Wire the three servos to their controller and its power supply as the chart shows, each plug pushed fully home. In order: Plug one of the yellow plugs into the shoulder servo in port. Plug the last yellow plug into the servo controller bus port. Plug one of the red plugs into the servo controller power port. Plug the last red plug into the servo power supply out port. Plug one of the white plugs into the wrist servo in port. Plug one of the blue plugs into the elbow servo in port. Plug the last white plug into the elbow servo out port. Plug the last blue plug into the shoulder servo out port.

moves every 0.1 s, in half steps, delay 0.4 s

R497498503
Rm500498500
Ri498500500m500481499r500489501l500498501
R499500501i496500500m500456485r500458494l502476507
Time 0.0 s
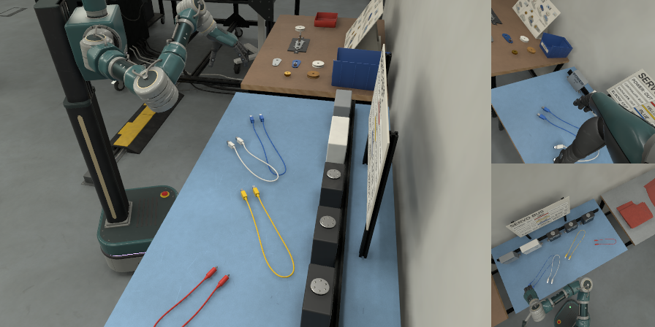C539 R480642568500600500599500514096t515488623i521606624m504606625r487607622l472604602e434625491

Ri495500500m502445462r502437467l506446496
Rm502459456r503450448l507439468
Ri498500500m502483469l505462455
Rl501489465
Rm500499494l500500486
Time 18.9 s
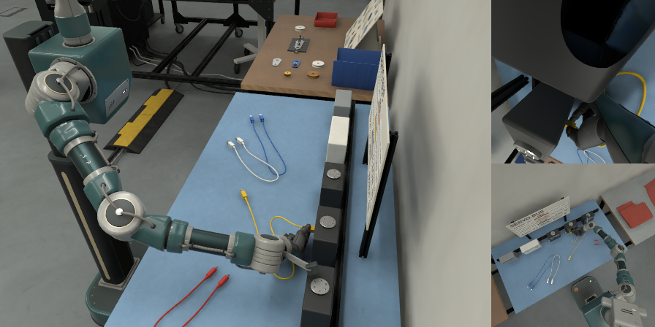C539 R535698424553501585501600498000t515538623i515561625m507545563r489543556l478541551e428652397

Rt500491500i500505499m500498503r500499502l500500502
Rt500491501i500505499m500498505r500498506l500499503
Ri500504500m500499507r500499505l501498506
Ri500499500m500500506
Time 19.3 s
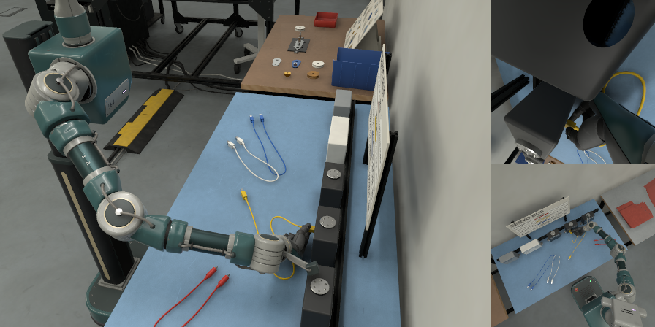C539 R535698424553501585502600498004t515536623i515565626m507545563r489543556l478541551e428652396

Rm500501506r500500502l500500503
Rr500500502l500500502
hold
Rr500500502l501500502
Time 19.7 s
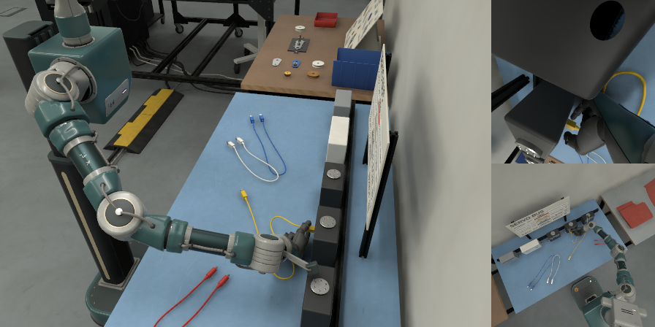C539 R535698424553501585502600498014t514528624i515569625m507543570r490541561l479539556e428652397

R494498494e503492497
R489496477r500500502l501500501
R481492466r500499501
R474490467
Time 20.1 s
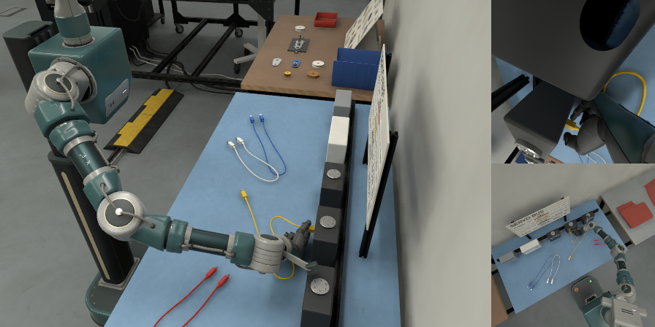C539 R535698424553501585502600498014t514527624i515567625m507544574r490541563l478539558e428652397

R471474478499498499500r500499501
R470450498496494493500
R467434518486486483500
R461428532477474470500
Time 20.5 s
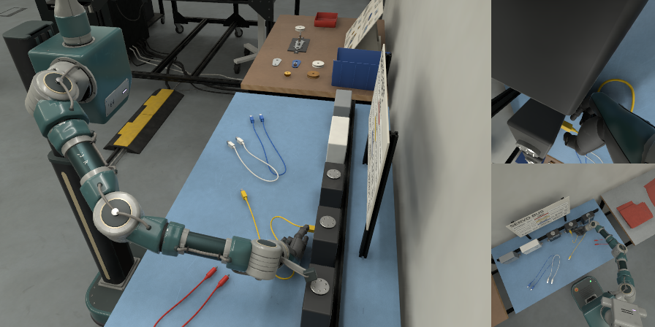C539 R532698418553501585502600498014t514527624i515567625m507544574r490541565l479539559e427650395

R459436541471466461500
R462450547468462458500
R465466550467462457500e476490484
R465478550467462457500e479492487
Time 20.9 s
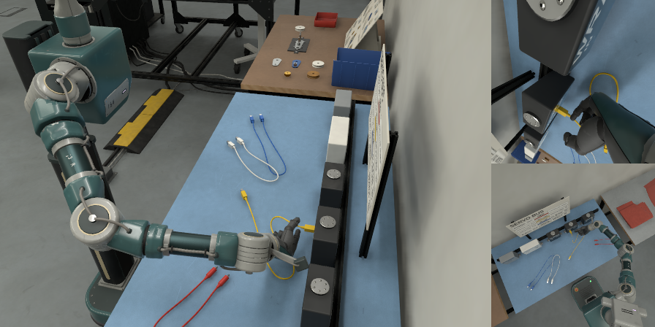C539 R524685420544503590515598490014t514527624i515567625m507544574r490540566l479539559e416647386

R466484552468460458500
R468490553467460460500
R469496554467462460500
R469500552467462460500
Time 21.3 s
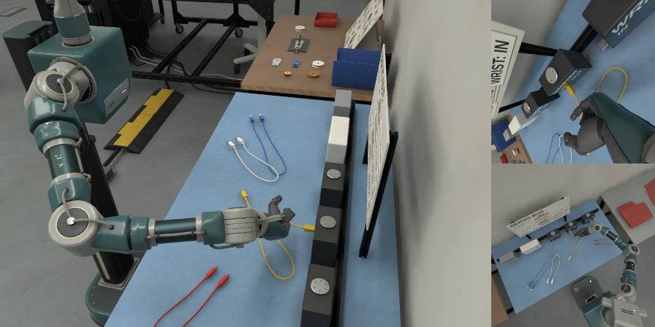C539 R517678428523513596545586477014t514527624i515567625m507544574r490540566l479539559e411645382

R469506552467460460500
R470510553467460460500
R472514554467462460500
R472518554466462461500
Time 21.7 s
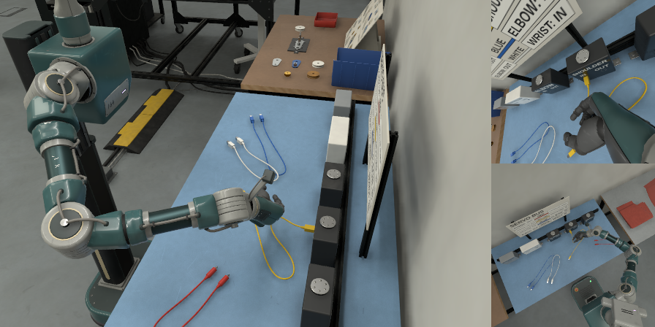C539 R509677439502533594575562477014t514527624i515567625m507544574r490540566l479539559e408644381

R473522553464460462500
R473528550464460462500e506506506
R475534549466460461500e506506506
R476540545467462462500
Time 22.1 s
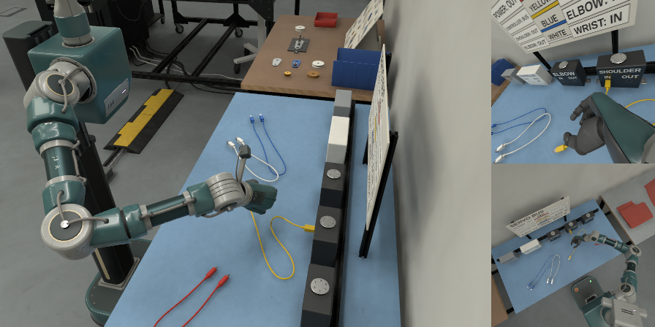C539 R503681449489557582594531490014t514527624i515567625m507544574r490540566l479539559e407646381

R481544535471468470500
R488542522481478480500
R494530511489488488500
R497514506
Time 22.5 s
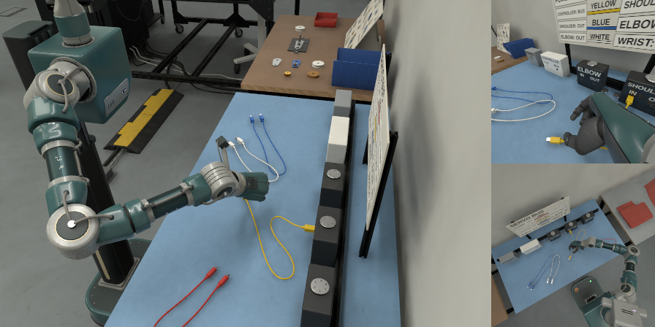C539 R497689460489581557598501519014t514527624i515567625m507544574r490540566l479539559e408648383

hold
hold
hold
R493510515
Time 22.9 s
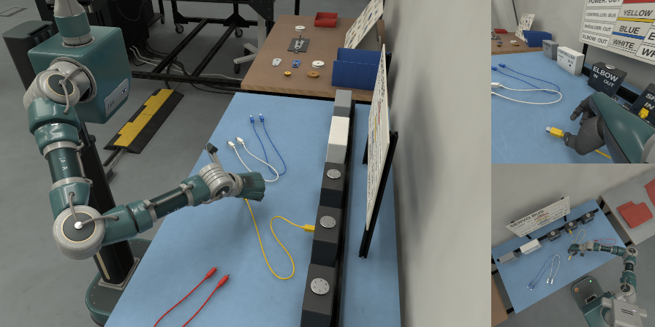C539 R495696462492587548595493530014t514527624i515567625m507544574r490540566l479539559e408651384

R488520528
R489528529500500503500
R492530521
R495532513
R497528506
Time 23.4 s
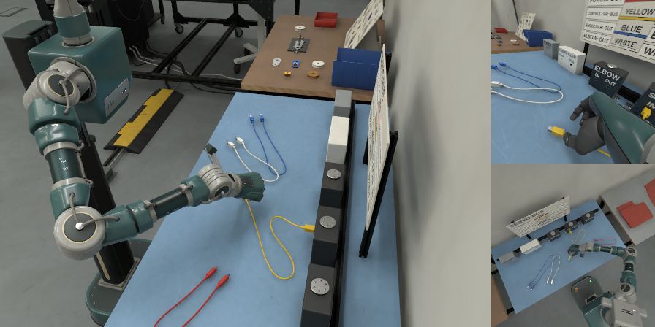C539 R494698464491587548595493530014t514527624i515567625m507544574r490540566l479539559e408651385

R497524503
R497520503
R497512503
hold
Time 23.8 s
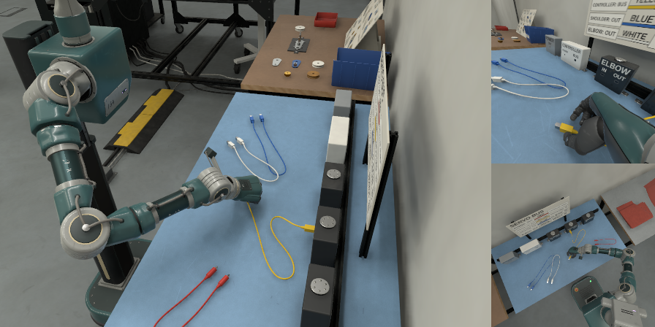C539 R493705468490587548595494530014t514527624i515567625m507544574r490540566l479539559e409655388

R498510504t499499501
Rt498498501
Rt498500501
R496506507t498504500i500497500
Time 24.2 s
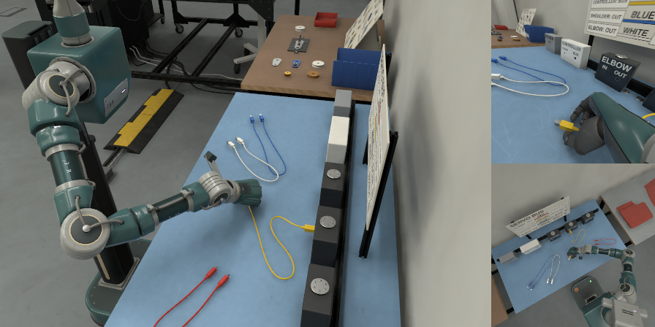C539 R493706467491587548595494530013t516528624i515567625m507544574r490540566l479539559e409656388

R494502508t498505500
Rt499505500i500497501
Rt499505500i500497501
Rt499505500i500496500
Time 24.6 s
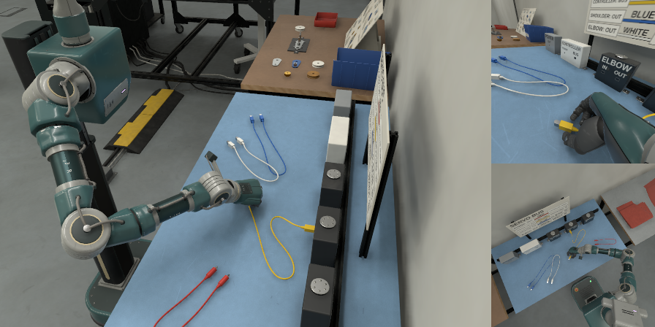C539 R493706467490587548595494530013t516528625i515567625m507544574r490540566l479539559e409656388

Rt499505500i501493500
Rt499506500i501493500
Rt499506500i501494500
Rt499507498i501494498
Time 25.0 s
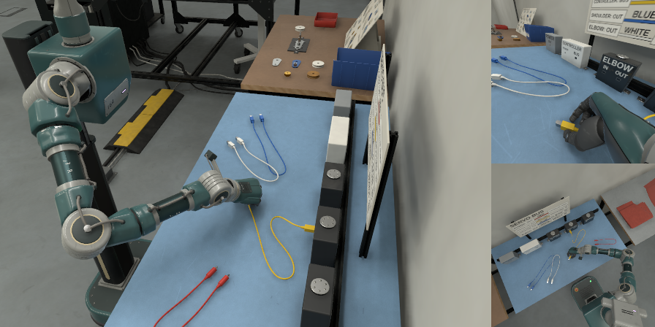C539 R493706468490587548595494530006t516532625i515563626m507544574r490540566l479539559e409656388

R497502503t500516494i502485494m500500498r500500497l500500498
R497498503t501525489i504476489m500500497
R497490503t502527488i505475488m500500497r500500497l501500497
R499478501t501522490i504478490m500500497r500500497
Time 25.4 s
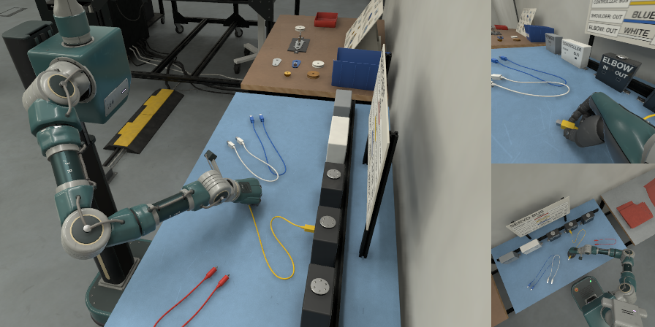C539 R493706468490587548595494530002t517535626i516559627m507544574r490540566l479539559e409656388

R500466500t501514495i503486495m500500497l501501498
R500458497t500511496i502489496m500500497r500500497l500500498
R502452496m500500497l500500498
R503452492m500500497r500501497l500500498
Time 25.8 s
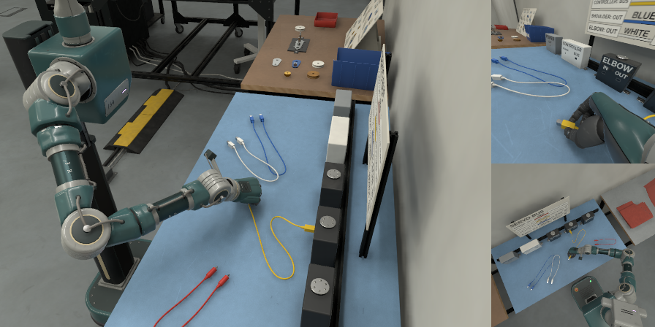C539 R493705468490587548595494530000t516536625i516558626m507544571r490540563l479539557e409656388

R503458492t501512496m500500497r500501497l500501498
R502474496
Rm500500497r500501498l500501498
R499498501
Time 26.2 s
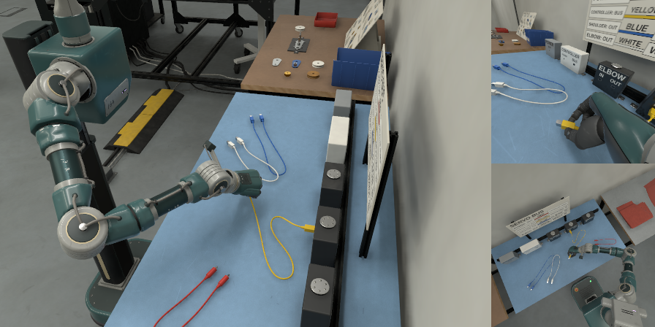C539 R493695467490587548595494530001t516536624i516559626m507544567r490540560l479540554e409652386

hold
Rm500501499r500501499l500501499 B500501500
B500509500
B500524501
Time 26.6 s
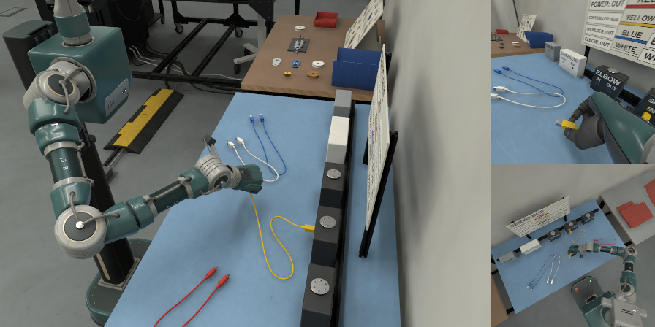C539 R494692466490587548595494530001t516536624i516559626m507544564r490541557l478541552e409651385

B500540501
B501550501
Rt502512497r500501500 B501554501
B500551501
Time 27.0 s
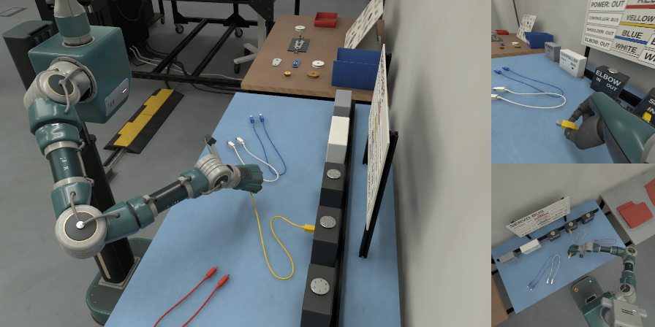C539 R495692468491587548595494529001t516536624i516559626m507545562r490542556l478542551e410651389

B500541501
B500526500
hold
hold
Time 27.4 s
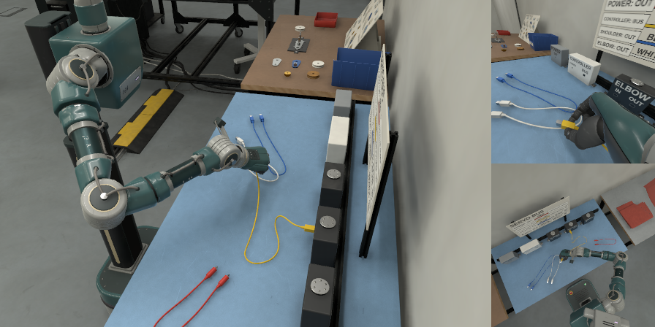C539 R501692492490587548595494530001t516536625i516559626m507545562r490543556l478542551e417651410

hold
hold
hold
hold
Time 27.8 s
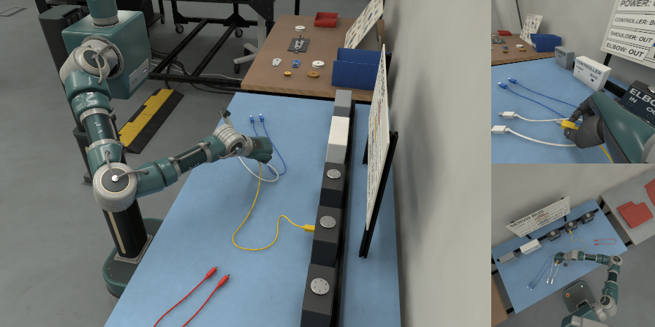C539 R502692498490587548595494530001t516536625i516559626m507545562r490543556l478542551e418650417

hold
hold
R499498501501502501500
R503488506507510507500
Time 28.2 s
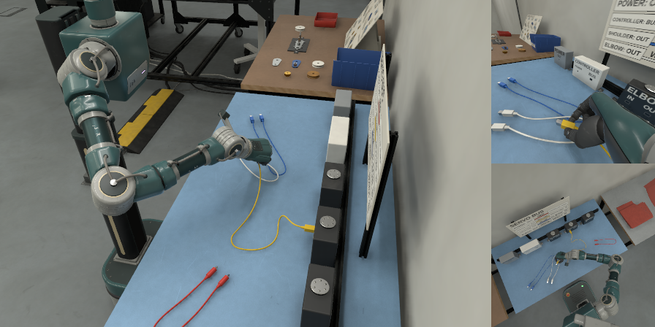C539 R502692497490587548595494530001t516536625i516559626m507545562r490543556l478542551e418651416

R507480513515520516500
R514480517523532527500t502512496
R521486522530540535500
R525492523534544536500
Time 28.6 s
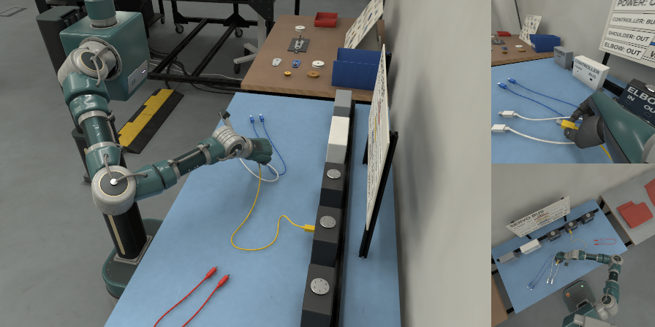C539 R502691498490587549596495528001t516536625i516559626m507545562r490543556l478542551e418651416

R528498523536546538500t502513495i502487495
R532502522534546539500t501512496i501488496
R533504521533544538500t502513495i502487495
R533506521533544538500t501512496i501489496
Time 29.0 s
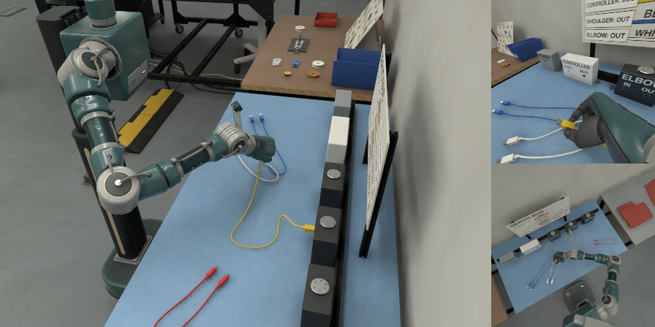C539 R507687503488570570599516501001t517536625i516559626m507545562r490543556l478542551e420654420

R536506521533546538500t501513496i502487496
R536510521534546539500t501516495i502485495
R536510518536546538500t501513496i502487496
R538512516534544536500t501515495i502484494
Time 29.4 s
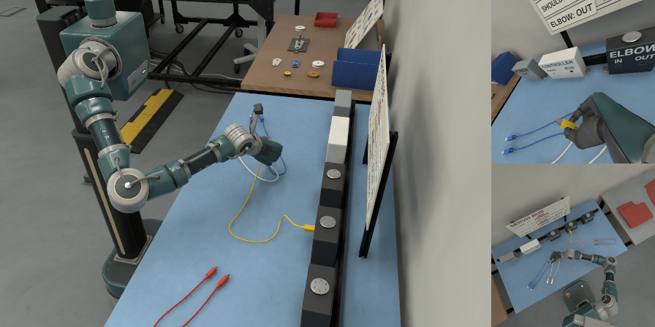C539 R514687507497547588586546478001t518536624i516558625m507545562r490543556l478542551e423660426

R539514515533544538500t501518493i503482492e520520536
R542516515534546539500t502520492i504479491e522518537
R542516512534546539500t501518493i503482493
R544518511534544539500t502520492i504480492
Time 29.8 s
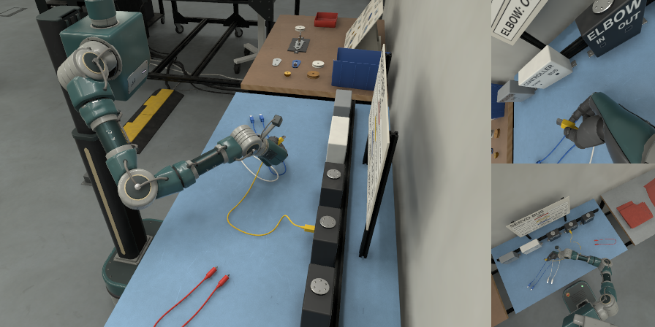C539 R522688511515528595563572469001t518536624i516559626m507545562r490543556l478542551e426665432

R545520510534544539500t502522491i504477490
R547522505533544538500t502524489i504475488
R547524503530540535500t502524490i502474488
R541524500523530527500
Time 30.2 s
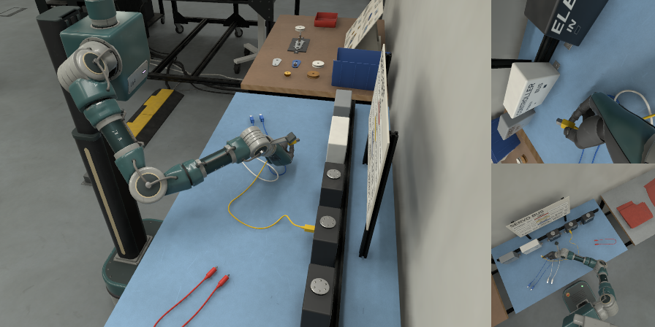C539 R534692513543510589524594477000t518537624i517559626m507545562r490543556l478542551e431670443

R534520498514520517500t500521491i504478490
R518512499507510507500t500519493i503480492
R506502500501504501500t499512496i502487496r499501499
Rt499511496i502488496
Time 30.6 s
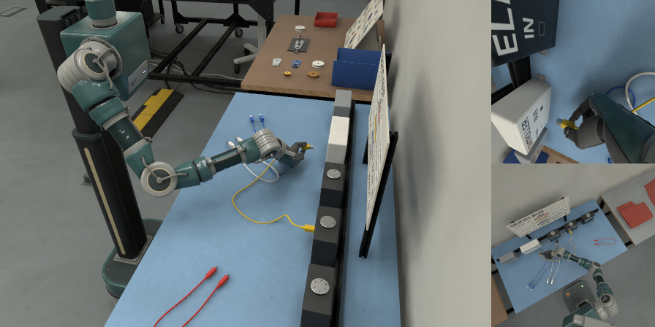C539 R545697513565506576496600496000t518537624i516558625m507545562r490543556l478542551e436672453

Ri502487496
R499500501500500500500t500512496
hold
R500498503
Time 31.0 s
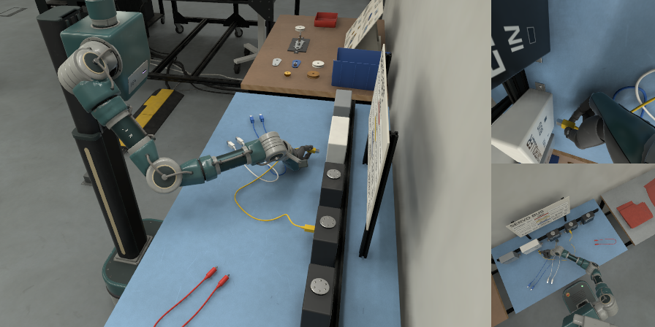C539 R548698513568506573492600500001t516536624i516559626m507545562r490543555l478542551e437672455

R503498503497500497500
R507500502494502494500
R507500502493502493500
R506498500493502493500
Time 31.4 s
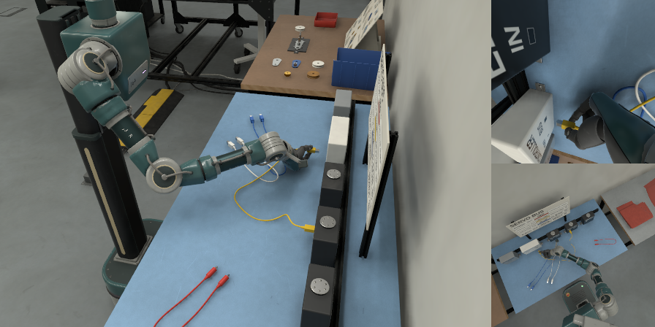C539 R548698513568506573492600500001t516536624i516559626m507545562r489544555l478542551e437672455

R507498499495502491500
R510500499496502493500
R513500499496502496500
R513500499
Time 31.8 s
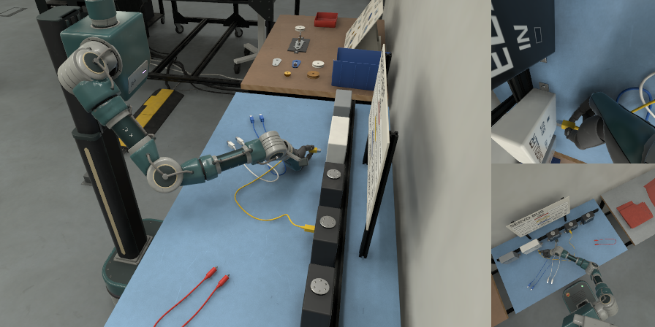C539 R549698513569506572496600496001t516536624i516559626m507545562r489544555l478542551e438672455

R510500499
R507498499
R507498499
R508498500
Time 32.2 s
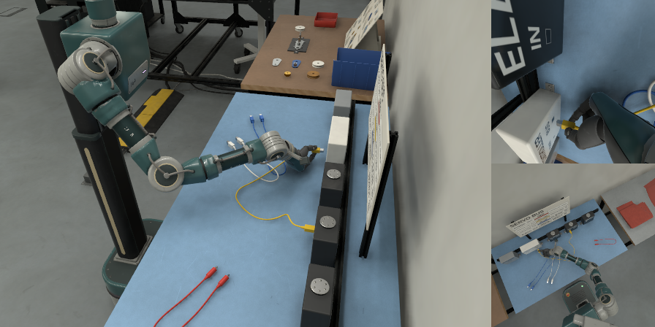C539 R552699512570505571500600493001t516536624i516559626m507545562r489544555l478542551e439672456

R510496502
R507496502
Rt501513496i503485495
Rt501516495i503483494
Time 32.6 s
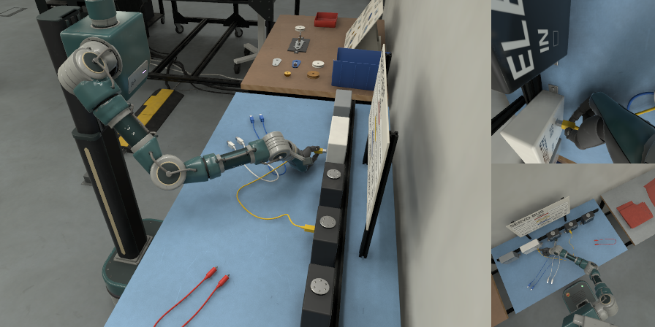C539 R554699511570505571500600493001t516536624i516559626m507545562r489544555l478542551e440671457

Rt501518493i503480492
Rt502521492i504477491
R503496500t504531485i507468483m500500501r500499501
R507492499t505538479i509460476
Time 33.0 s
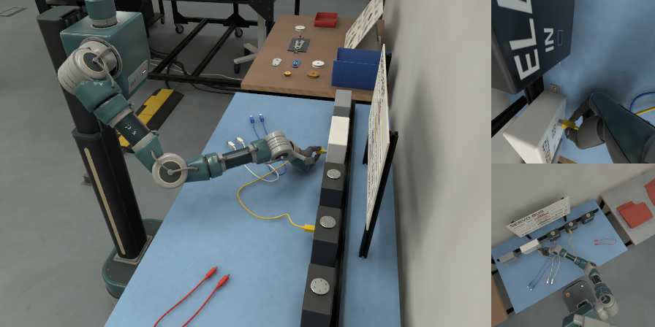C539 R555699511570505571500600493001t516537624i516559626m507545562r489544555l478542551e441671457

R510490499t505539478
R514490498
R514490498r500501500
R516488496i509459475
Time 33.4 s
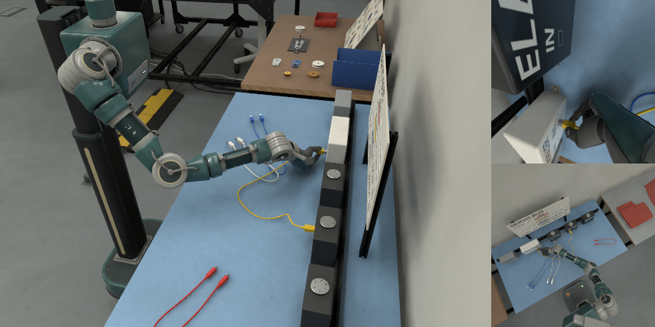C539 R555698511570505571499600493000t516538624i516559626m507545563r490543556l478542551e442670458

R518488496
R521488496
R520488495
hold
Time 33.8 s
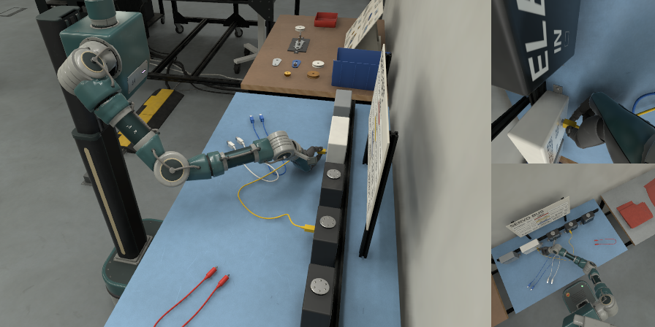C539 R557698511570506571499600493000t514540623i515561626m507545563r490543556l478542551e443669458

hold
R507492499
R503494500
R501496501
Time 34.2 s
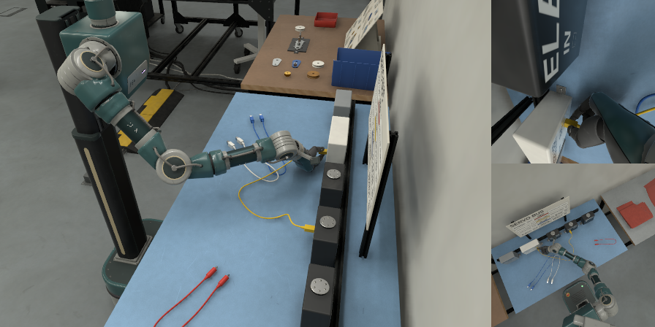C539 R558698510570506571499600493000t512542622i515563626m507545563r490543556l478542551e444668459

R499498501
R499498501
hold
hold
Rt503519492i504476491
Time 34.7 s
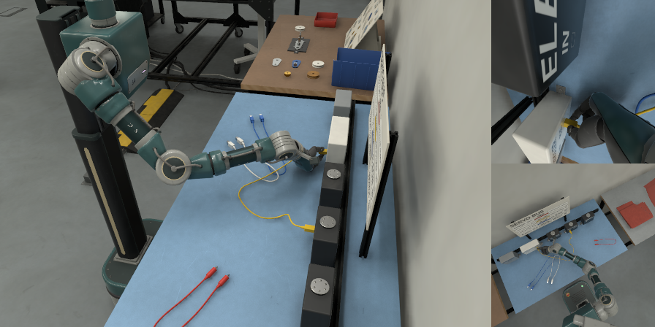C539 R558698510570506571499600493000t513542623i515562626m507545563r490543556l478542551e444669459

Rt499500500i500499500
Rt500499500i500501500
Rt500499500i500502500
Rt501499499i500501499
Rt501498499i500501499
Rt501490500i500505499m500498503r500498503l501498503
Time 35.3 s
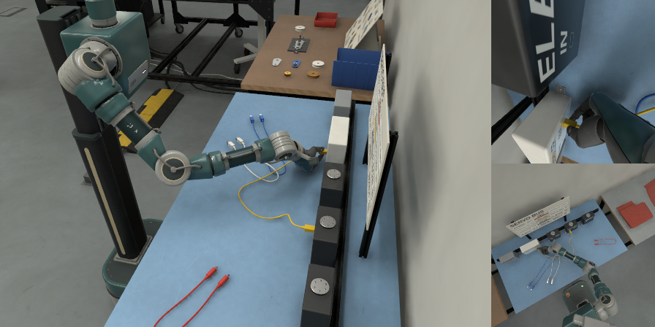C539 R558698510570505571500600493000t513540623i515564627m507545563r490543556l478542551e443669458

Rt501489501m500499503r500499503l500499503
Rt501491502i500502500m499499507r500498506l501498506
Ri500498500m499499507l500499504
Ri500497500m500500503r500500504l500500503
